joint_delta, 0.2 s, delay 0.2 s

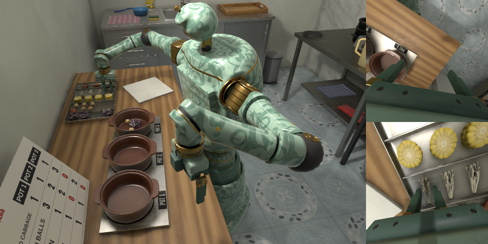R joints 102 85 -109 78 -111 85 -102, 412 -618 18, 0 0 -100, 94 -34 0, 28. L joints 136 82 -101 113 157 -139 87, 400 421 253, 0 0 -100, 0 100 0, 110. Torso joints 248. Base. Camera 613 823 794, -35 -72 -60, -89 45 -1

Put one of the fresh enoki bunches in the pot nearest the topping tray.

R500500500500500501500495 B500500500
